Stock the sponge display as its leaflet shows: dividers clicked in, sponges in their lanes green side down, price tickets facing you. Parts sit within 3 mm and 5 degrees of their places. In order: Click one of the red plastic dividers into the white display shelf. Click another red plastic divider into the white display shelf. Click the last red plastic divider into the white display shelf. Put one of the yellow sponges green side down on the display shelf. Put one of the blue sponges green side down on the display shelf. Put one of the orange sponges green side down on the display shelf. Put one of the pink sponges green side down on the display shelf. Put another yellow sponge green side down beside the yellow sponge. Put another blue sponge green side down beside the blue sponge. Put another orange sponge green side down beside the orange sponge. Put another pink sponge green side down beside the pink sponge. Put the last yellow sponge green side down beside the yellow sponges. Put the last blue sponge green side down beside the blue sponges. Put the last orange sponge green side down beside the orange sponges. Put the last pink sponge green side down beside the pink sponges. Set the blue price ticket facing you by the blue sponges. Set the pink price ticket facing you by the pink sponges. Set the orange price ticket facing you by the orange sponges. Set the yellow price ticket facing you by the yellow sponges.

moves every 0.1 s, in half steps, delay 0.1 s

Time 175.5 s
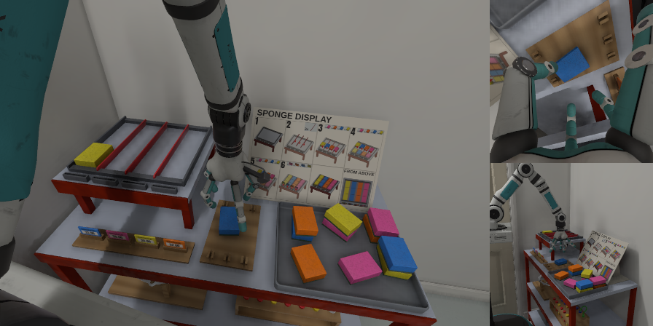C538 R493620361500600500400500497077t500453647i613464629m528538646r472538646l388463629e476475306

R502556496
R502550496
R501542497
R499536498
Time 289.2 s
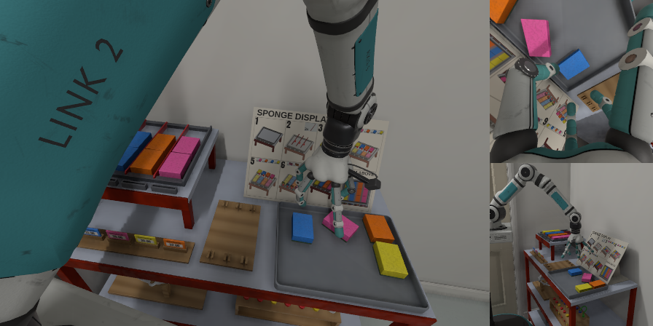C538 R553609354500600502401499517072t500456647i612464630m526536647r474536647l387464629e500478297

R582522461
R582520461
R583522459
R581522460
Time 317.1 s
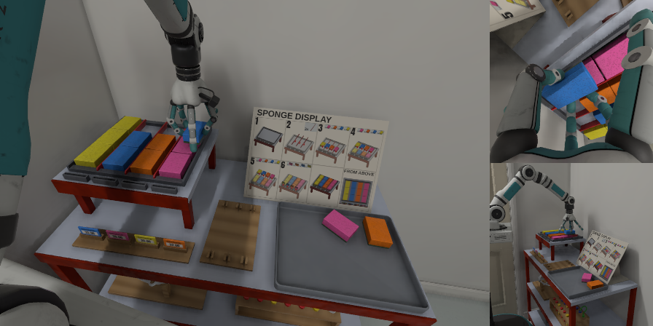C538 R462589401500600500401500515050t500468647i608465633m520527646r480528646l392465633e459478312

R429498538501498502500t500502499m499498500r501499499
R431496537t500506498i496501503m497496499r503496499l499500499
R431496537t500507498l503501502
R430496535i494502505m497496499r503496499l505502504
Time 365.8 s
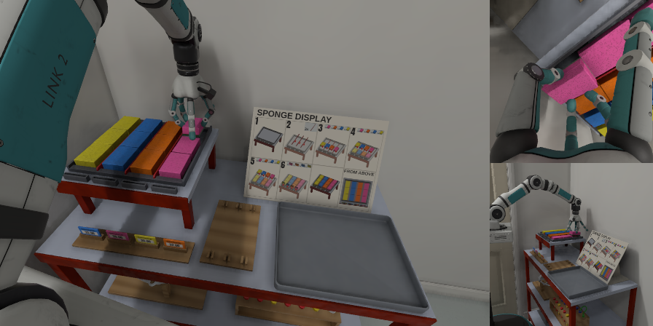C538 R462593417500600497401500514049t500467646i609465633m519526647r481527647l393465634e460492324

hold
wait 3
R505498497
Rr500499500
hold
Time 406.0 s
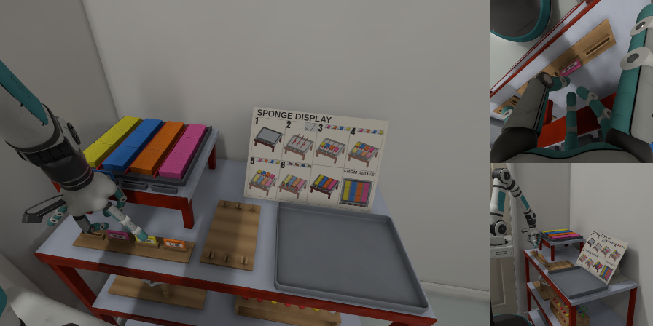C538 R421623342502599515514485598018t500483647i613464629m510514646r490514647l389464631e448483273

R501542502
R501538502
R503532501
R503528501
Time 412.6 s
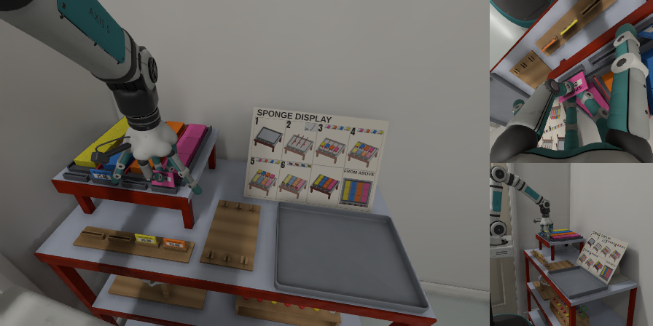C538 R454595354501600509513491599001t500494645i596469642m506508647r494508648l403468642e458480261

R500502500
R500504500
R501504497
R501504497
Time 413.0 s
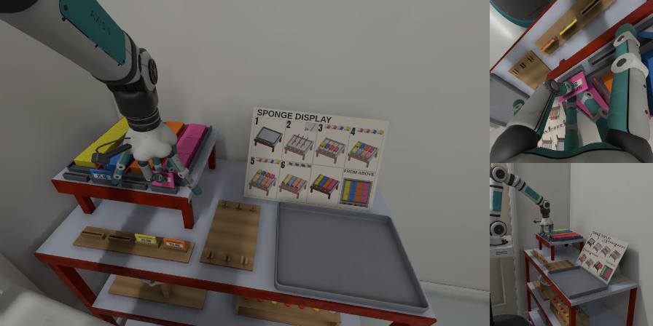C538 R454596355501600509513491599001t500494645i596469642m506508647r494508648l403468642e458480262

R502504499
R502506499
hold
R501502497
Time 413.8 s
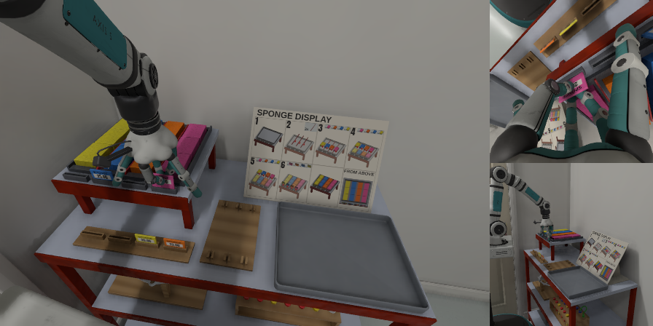C538 R454597355501600509513491599001t500494645i596469642m506509647r494508648l403468642e458480263

hold
R501500497
R501504497
R503506498r510488491
R503506498
R502506499
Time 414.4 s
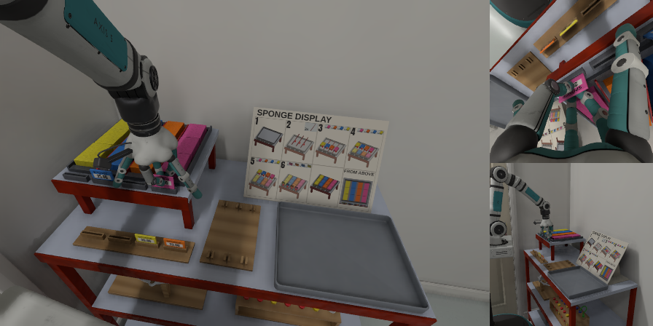C538 R454598355501600509513491599001t500494645i596469642m506509647r494508648l403468642e458481264

R501506497
R502506499
R502504499
R502504499
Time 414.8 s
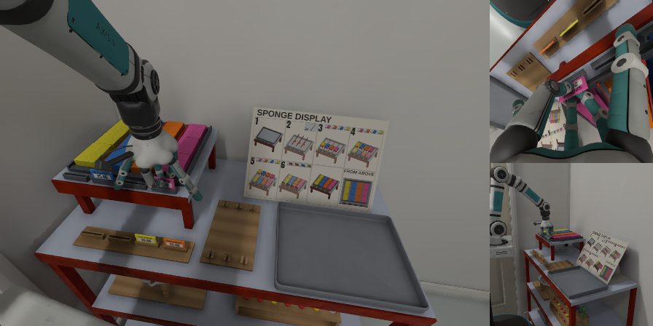C538 R454600355501600509513491599001t500494645i596469642m506509647r495509648l402468642e458481264

R502506499
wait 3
R502504499
R502502499
R502500499
R502498499
hold
hold
Rt500507495m495493495r505494496l499500499
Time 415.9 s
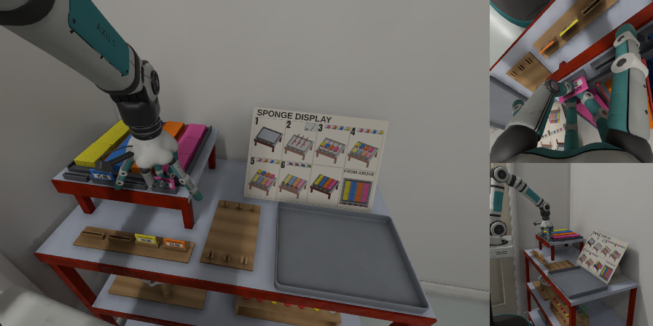C538 R454600355501600509513491599001t500494645i596469642m506509647r494509648l402468641e458481265

Rt500501500m500499500r501500500l499500500
Rt500499500m500501500r500501500
Rm500501500r500501500l499499499
Rt500499499m500500499r500500499
Ri501500499m500500499r499501499l499500500
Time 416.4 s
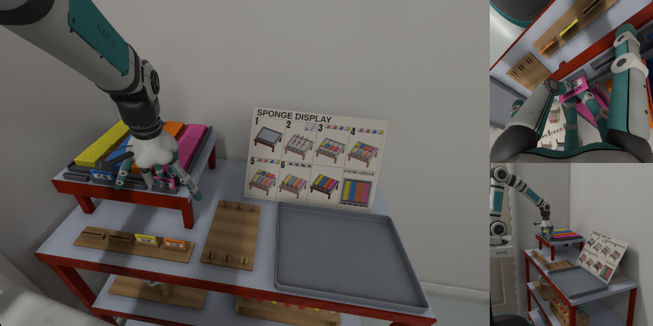C538 R454600355501600509513491599006t500492645i596469642m507511648r493510649l403468641e458481265

Rt500495500i502499499m502503499r497503499l499500499
Rt500490501i509497493m503504500r496505499l492498494
Rt500490501i510497493m502503500r497504499l491497493
Rt500495501r498502499
Ri506498495
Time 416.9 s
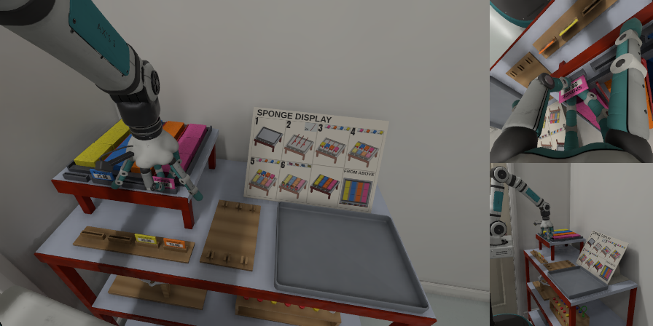C538 R454600355501600509513491599018t500483646i603467638m510514647r490514647l398467639e458481265

Ri508497493l491497492
hold
Ri507498494
Rl494498494
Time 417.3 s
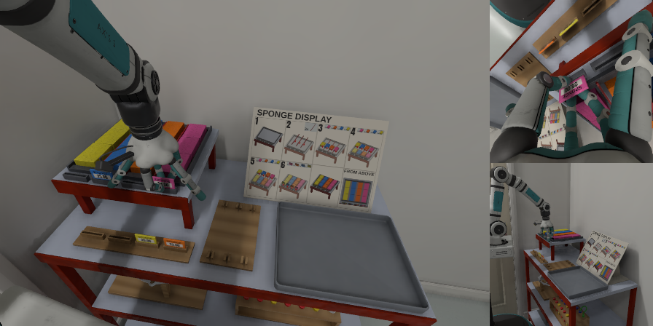C538 R454600355501600509513491599018t500483646i610464632m510514647r490514647l392465633e458481265

Ri502499498r500499500l496499496
hold
Rl496499496
R502498496l496499496
R501498494
R501498494
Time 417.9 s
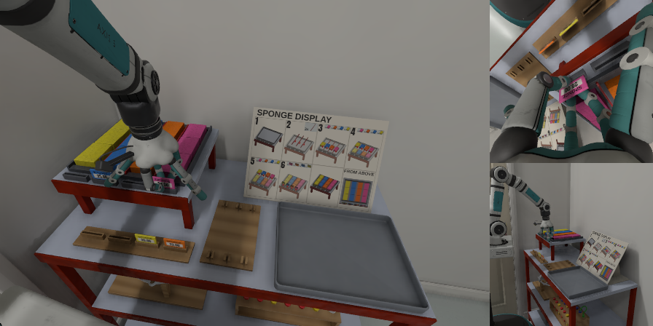C538 R454600355501600509513491599018t500483646i613463629m510514647r490514647l391465632e458481264

R501498494
R501498494
hold
R499500496
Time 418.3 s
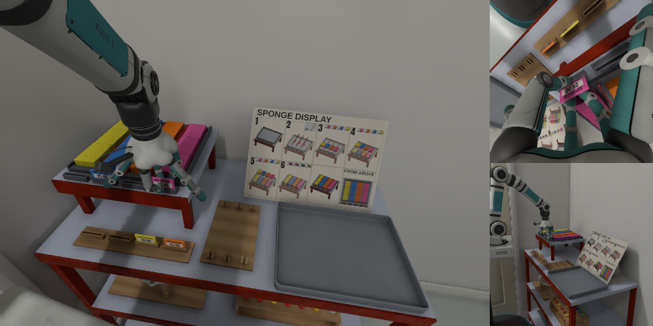C538 R454600354501600509513491599018t500483646i613463629m510514647r490513647l391465632e458481264

hold
hold
hold
hold
R503492501
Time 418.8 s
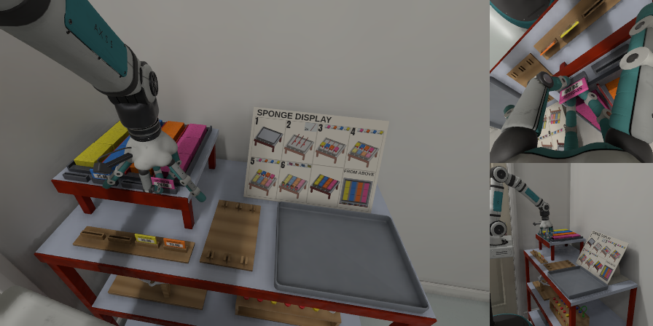C538 R454600354501600509513491599018t500483646i613463629m510514647r490513647l391465632e458481264

R504484502
R504474502
R502464499
R501452497
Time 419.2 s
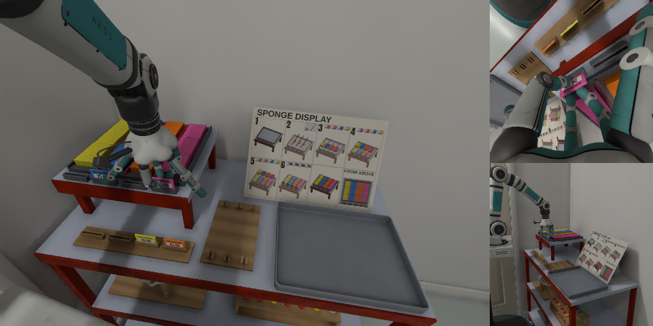C538 R454595354501600509513491599018t500483646i613463629m510514647r490513647l391465632e458480261

R500450493
R507470471503500501500
R513494448504502499500
R516514434506502498500
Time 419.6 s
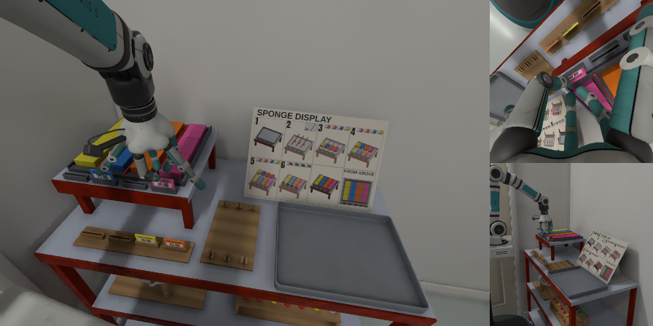C538 R455589350501599511514489598018t500483646i613463629m510514647r490513647l391465632e459480255

R514528435507500500500
R515544447504500499500
R513556462504500499500
R511566481
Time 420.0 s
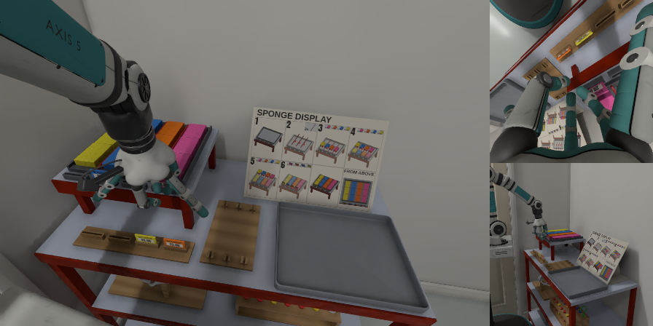C538 R458596338502599515514485598018t500483646i613463629m510514647r490513647l391465632e459480243

R509570492500500500500
R508570497
R508568497
R507564500
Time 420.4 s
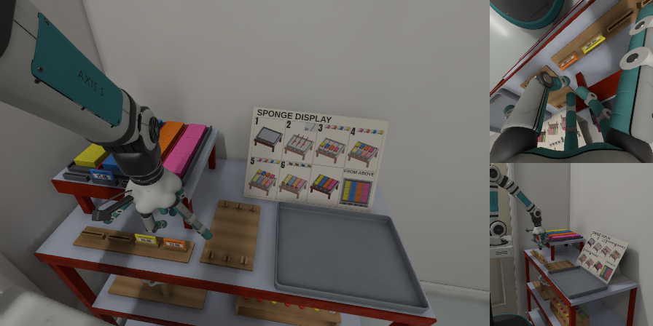C538 R459613337502599515514485598018t500483646i613463629m510514647r490513647l391465632e459480255

R506560498
R504554499
R504548502
R502544503
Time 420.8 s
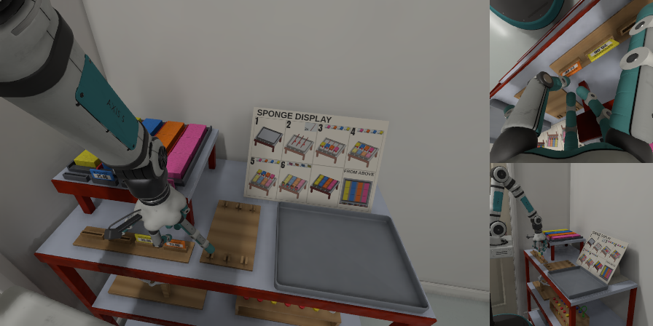C538 R460626337502599515514485598018t500483646i613463629m510514647r490513647l391465632e459481268

R502538503
R501532502
R502528499
R502524499
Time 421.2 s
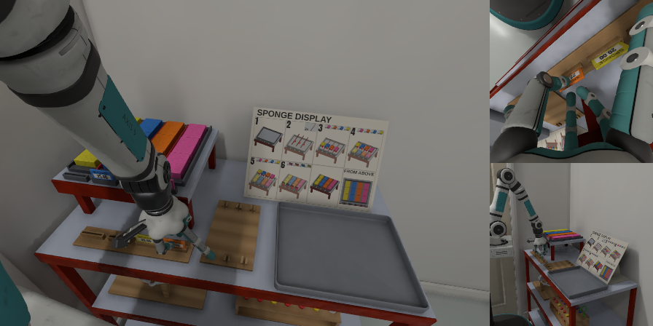C538 R460633338502599515514485598018t500483646i613463629m510514647r490513647l391465632e459483275

R502518499
R502512499
R501508497
hold
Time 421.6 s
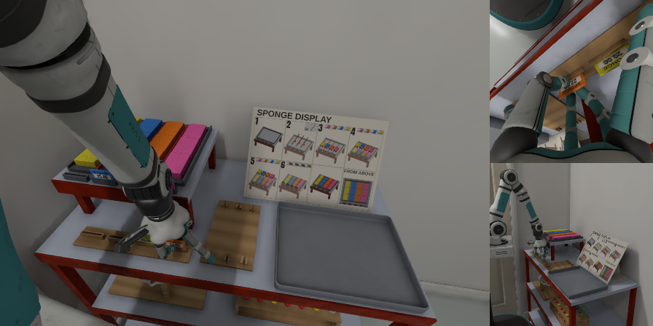C538 R460636338502599515514485598018t500483646i613463629m510514647r490513647l391465632e459484280

R502500499
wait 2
Rt500501500m498497499r502499500
Rt500504500m497495499r504496500
Rt500504500
Rt500505500m497496500r503495500
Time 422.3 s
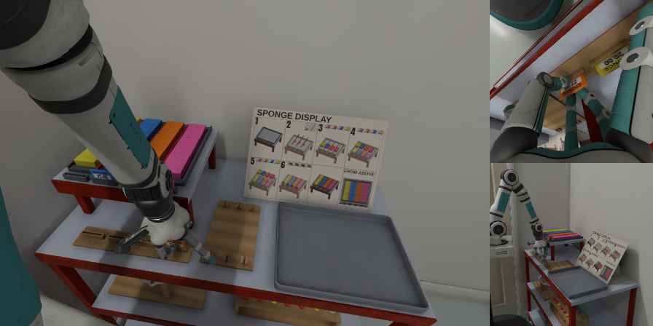C538 R460637338502599515514484598012t500485646i613463629m508511647r492512647l391465632e459485281

Rt500505500m497496500r503495499
Rt500505500m497496500r504495499
Rt500505500m496495501r505494501
Rt500501500m497497501r505495502
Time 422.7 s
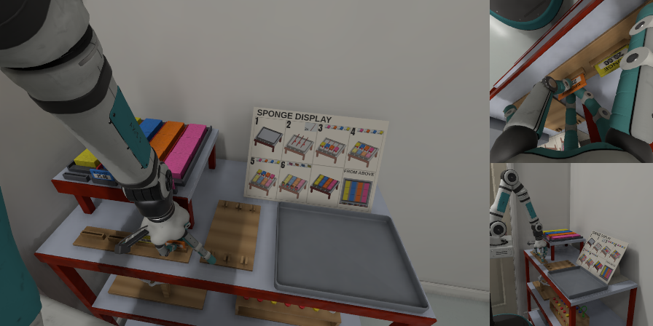C538 R460637338502599515514484598004t500490647i613463629m507507648r493508648l391465632e459485281

Rt500506496i499500501m495495495r505495495l498499498
Rt500511492i496501503m492491490r508491489l501500500
R502500499t500516489i493503506m490488488r510488486l504501503
Rt500514491r509489489l505501504
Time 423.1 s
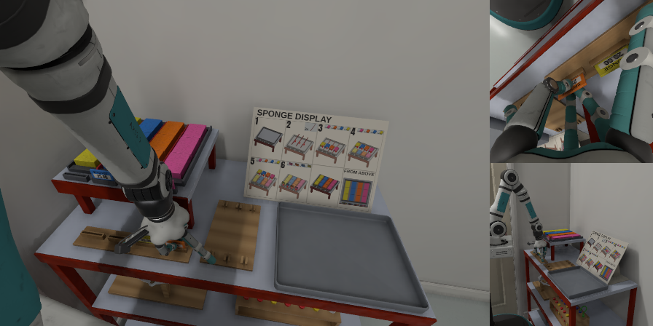C538 R460637338502599515514484598001t500492646i610464632m506507647r494507648l393465634e459485281

Ri494502505r510487490l504501503
Ri494502505l502501502
Ri494502504
Ri494502504l501500500
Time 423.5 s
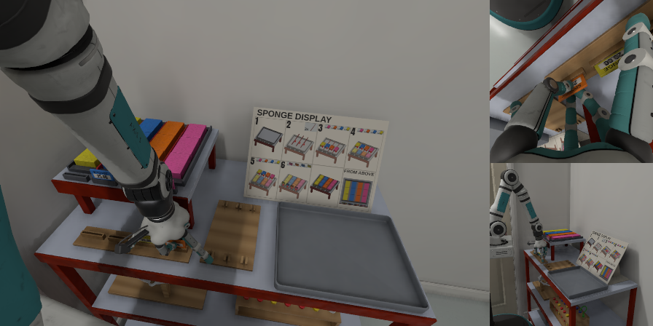C538 R460637338502599515514484598001t500493645i603467637m506507647r494507647l400468640e459485281

Ri494502504
Ri493502504m490487491r510488491l502500501
Rl505502503
hold
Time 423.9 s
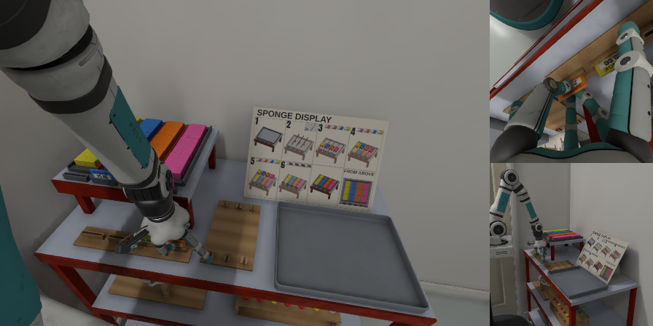C538 R460637338502599515514484598001t500493645i597469642m506507647r494507647l401468640e459485281

Ri496501502
Rm490487490l503501502
hold
Ri498501501l502500501
R502496499
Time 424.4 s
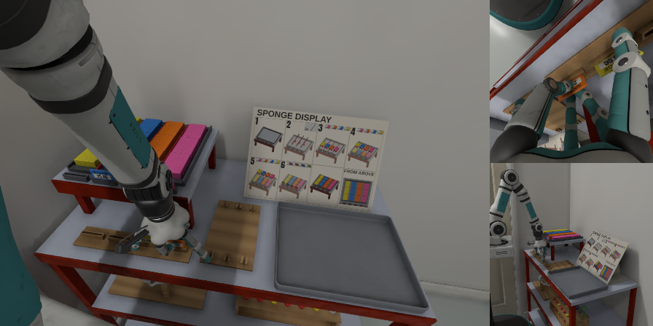C538 R460637338502599515514484598001t500493645i591470645m506507647r494507648l406470644e459485281

R501492497
R501488497
R502486499
R502482499
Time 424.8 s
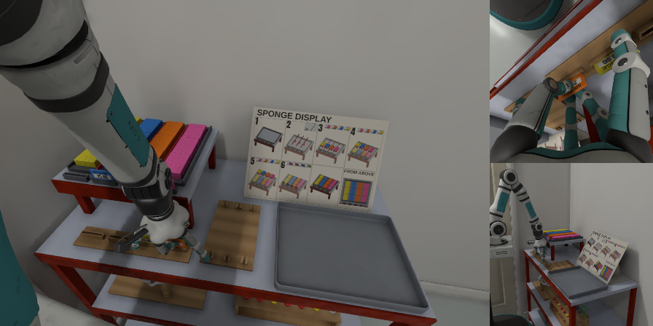C538 R460635338502599516514484598001t500493645i590471645m506507647r494507648l408470644e459484279

R502478499
R502476499
R501472497
R498456497
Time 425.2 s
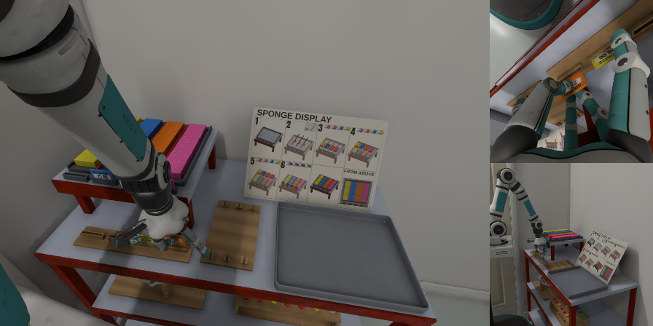C538 R460630338502599516514484598001t500493645i590471645m506507647r494507648l408470644e459482273

R493442497
R484434498
R477430498
R474430501498500501500
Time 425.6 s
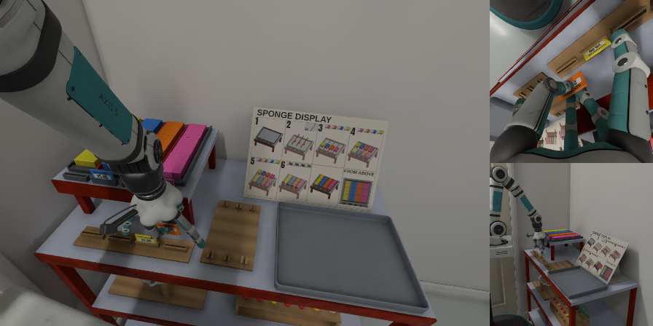C538 R457618338502599516514484598001t500493645i590471645m506507647r494507648l408470644e459480263

R472430502
R471430503497500499500
R471430503
R472434505498500501500t499513492i499500500m489487489r510489491l501501500
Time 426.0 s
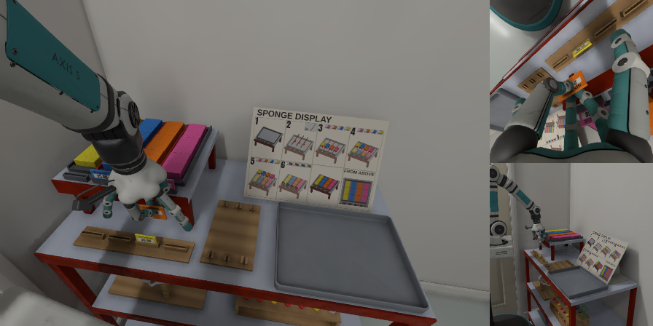C538 R450601338503599515514485598001t500493645i590471645m506507647r494507648l408470644e459480248

R472438509
R470450520497500502500
R470462530t499513492l502501501
R471478539496500501500
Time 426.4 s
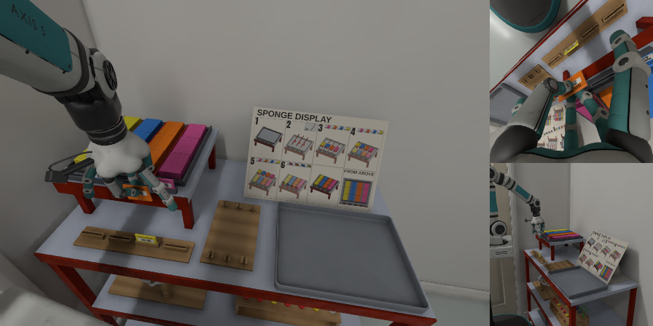C538 R444591341502599513514487598001t500493645i589471645m505507647r494507648l409471644e460480245

R474488544
R477494542497498502500
R481498537
R485498534498500501500
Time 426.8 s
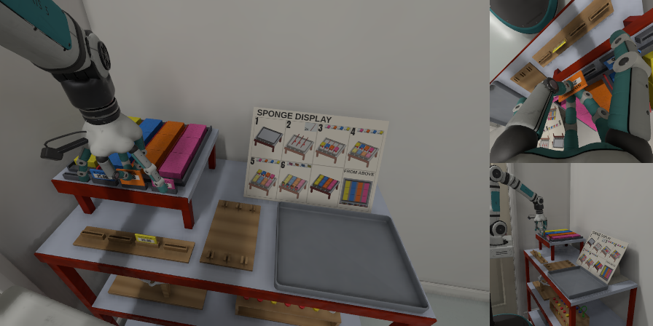C538 R438589351501599510514490599001t500493645i589471645m505507647r494507648l411471645e458480257

R486500529
R488506522
R491512516500500500500
R496516508t499513492r510490492
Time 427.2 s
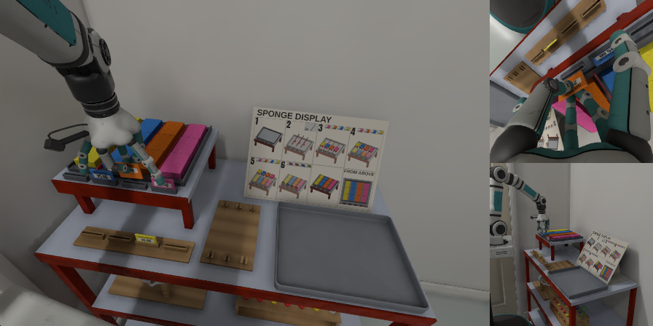C538 R435591357501600509514491599001t500493645i589471645m505507647r494507648l411471645e456481263

R499516503
R503512498
R503508498
hold
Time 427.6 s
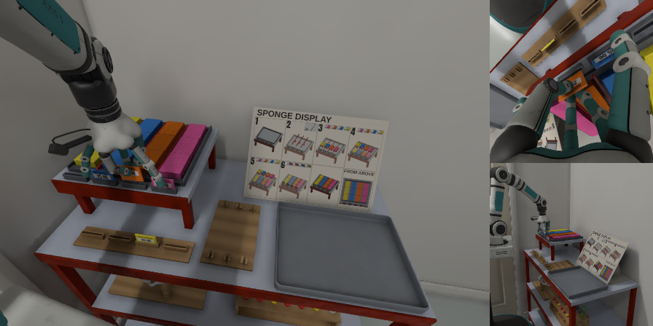C538 R435594357501600509514490599001t500493645i589471645m505507647r494507648l411471645e455481265

hold
hold
R502500499499500503500t499513492m489486489
R502502499t499513492
R502502499501500504500t499513492
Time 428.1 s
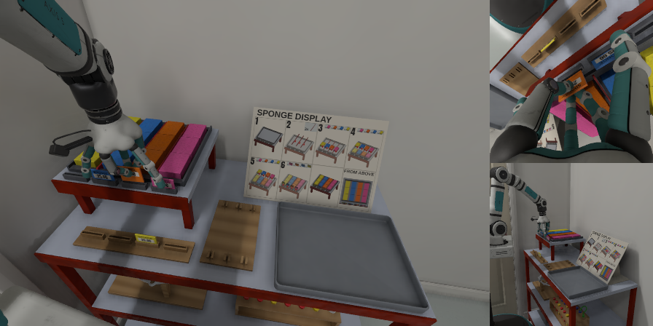C538 R435594357500600509514491599001t500493645i589471645m505507647r494507648l411471645e455481266

R501502497502498506500t499513492
R502502496t499513492
R503502498499500503500t499513492
R502500499499500503500t499513492
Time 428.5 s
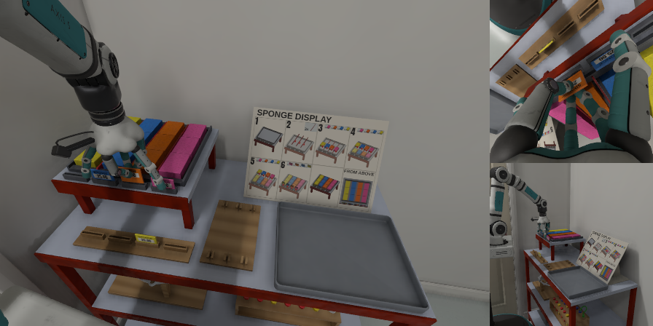C538 R435595357497599510513491599001t500493645i589471645m505507647r494507648l411471645e456481266

R502500499t499513492r510491492
Rt498513492
Rt498513492
Rt498514492r510487490
R502498496502502499500t498513492
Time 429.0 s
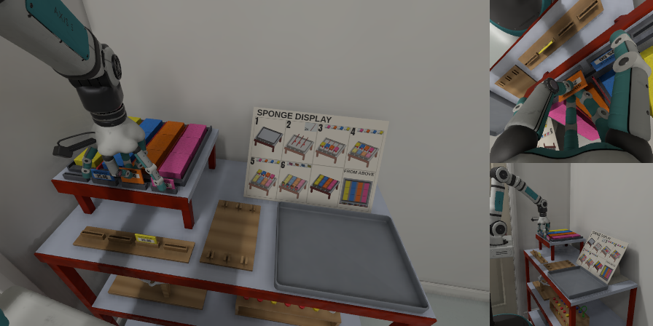C538 R435595358496599509513491599001t500493645i589471645m505507647r494507648l411471645e456481266

R502500496t498514491
R502502496503502501500t498514491
Rt498514491
R502502499t498513492r511487490
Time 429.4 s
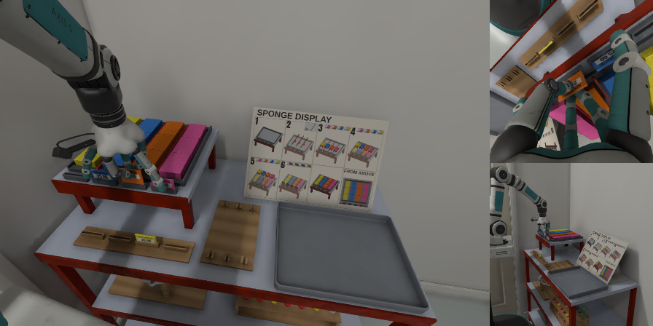C538 R435596357497599511515490598001t500493646i589471645m505507647r494507648l411471645e456481265

R502502499t498513491
R502502499t498513491r511487489
Rt498513491
Rt498513492m490485489
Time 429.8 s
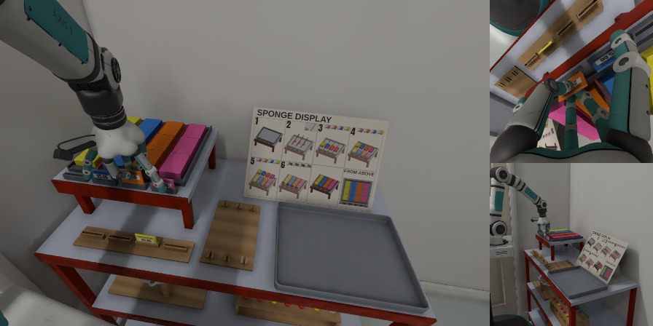C538 R435596357497599511515490598001t500493645i589471645m505507647r494507648l411471645e456481266

Rt498513492
Rt498513492
Rt498514492r511488490
R502500496t498514491
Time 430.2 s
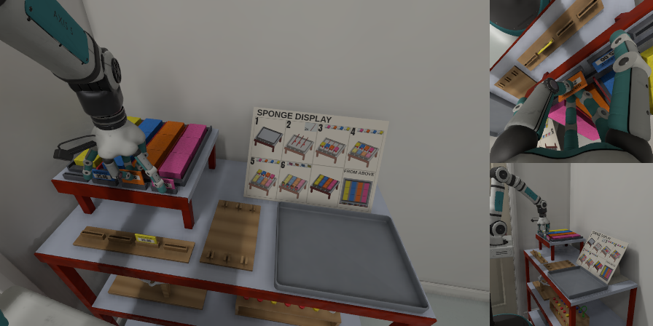C538 R435596357497599511515490598001t500492646i589471645m506507647r494507647l411471645e456481266

Rt498514491r512488489
R502502499t498514491m490486489
R502504499t498513491
R502506499t498513491
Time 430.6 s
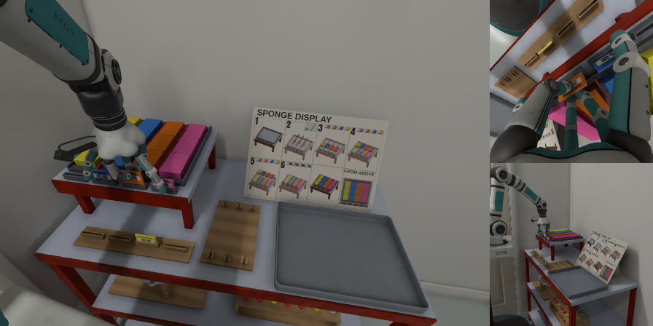C538 R435597357497599511515490598001t500493646i589471645m506507647r494507647l411471645e456481266

R501506497t498513491
R501506497t498513492m491486490
R501506497t498513492
R503506498t498513492
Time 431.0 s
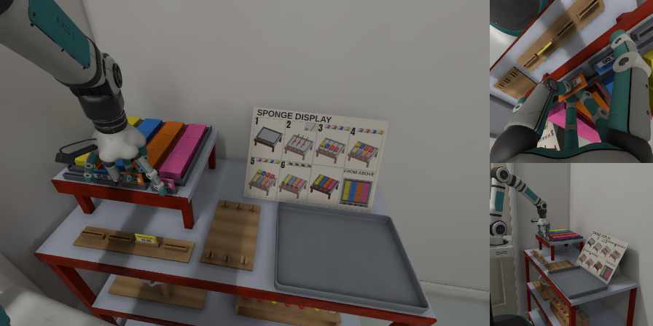C538 R435599357497599511515490598001t500493645i589471645m506507647r494507647l411471645e456481267

R503504498t498513492
R501504497t498513492
R501504497t498513492
Rt498513492r512488489
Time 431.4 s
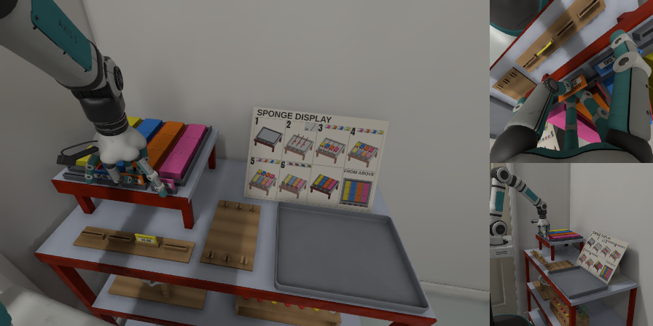C538 R435600357497599511515489598001t500492645i589471645m506507647r494507647l411471645e455481267

Rt498513492
Rt498513492
Rt498513492
R502500499t498513492m492486490
Rt498513492
R501498497t499513492
Rt499513492r513488489
Rt499513492
R503498498t499513492
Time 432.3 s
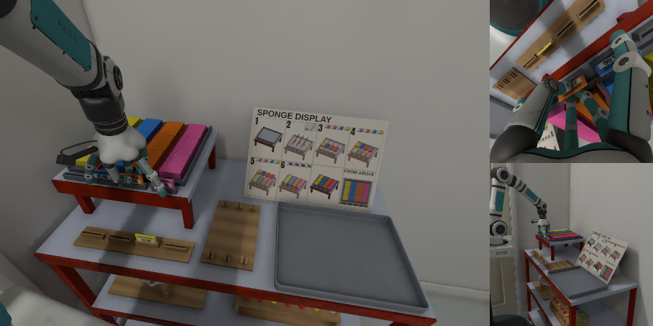C538 R435599357497599511515490598001t500492646i589471645m506506647r495507647l411471645e455481267

Rt499513492
Rt499513492
Rt499513492
Rt499507496m496493496r507494495
Rt500501500m500499500r500499500
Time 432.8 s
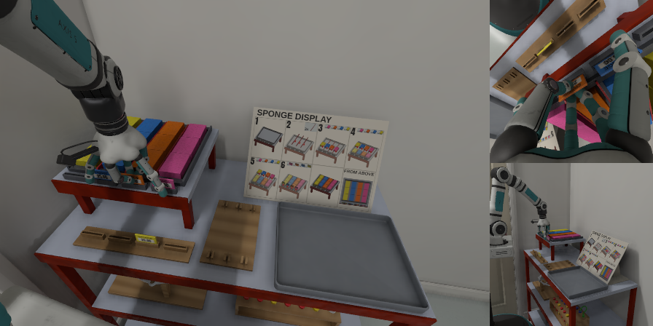C538 R435599357497599511515490598001t500492646i589471645m506506647r495507647l411471645e455481267

Rt500499500m500501500r500501500
hold
Rt500499499m501500499r500500499
Rt500499499m501500499r500500499
Rt500495499i502499499m503503499r498503499l498499499
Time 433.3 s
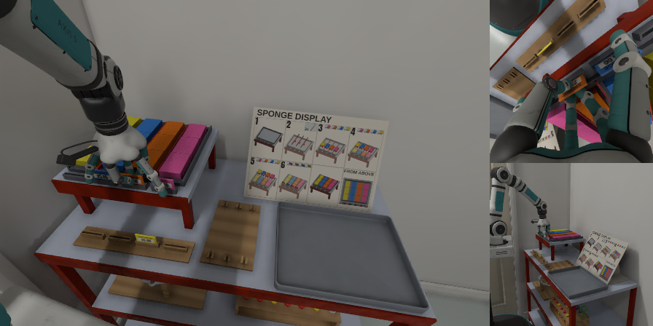C538 R435599357497599511515490598005t500490646i589471645m508508647r493509648l411471645e455481267

Rt500491500i512496494m503505499r497505499l488496493
Rt500493501i513496492l484495490
Rt500497501i513496492m501504500l484495489
Ri512496491l488496491
